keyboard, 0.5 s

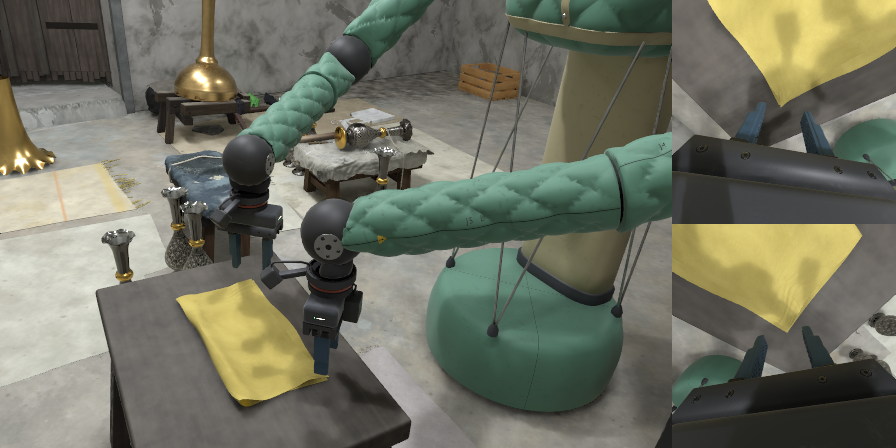R -134 546 858, 0 100 0, -97 0 24, 50. L 12 547 617, -1 100 0, 24 0 97, 50. Camera 1055, 2 47 88, 100 -5 0

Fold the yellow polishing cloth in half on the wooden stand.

R> d14 r93 w10 L> d13 r93 w9
